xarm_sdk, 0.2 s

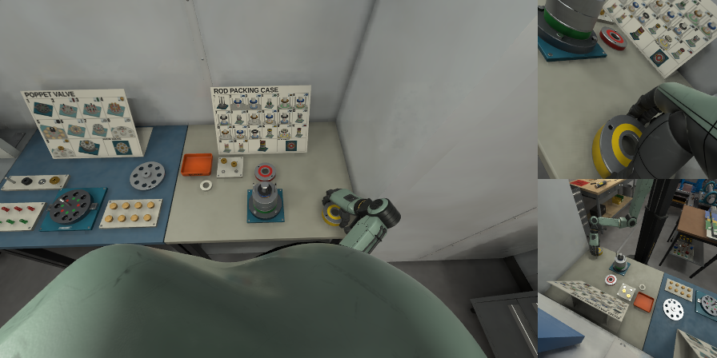R 542 34 27, 0 0 -100, 50 87 0, 88, tips 20 4 149, 27 111 150, 5 112 150, -16 107 145. Base. Head 34 58. Camera 87 39 878, 44 30 -85, 56 -83 0
arm.set_servo_cartesian([542.0, 34.4, 27.3, -179.8, 0.0, 150.3])
arm.set_gripper_position(651)
arm.move_thumb(19.7, 4.2, 149.3)
arm.move_index(27.2, 111.3, 150.2)
arm.move_middle(4.7, 111.8, 149.8)
arm.move_ring(-16.3, 107.4, 145.4)
base.move(0.0, 0.0, 0.0)
head.move(34.3, 57.9)

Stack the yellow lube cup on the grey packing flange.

arm.set_servo_cartesian([542.4, 34.0, 38.0, -179.9, 0.1, 150.3])
arm.set_gripper_position(542)
arm.move_thumb(20.7, 34.9, 147.2)
arm.move_index(26.4, 93.8, 150.6)
arm.move_middle(5.1, 100.0, 149.1)
arm.move_ring(-16.2, 107.7, 145.4)
head.move(34.1, 57.9)
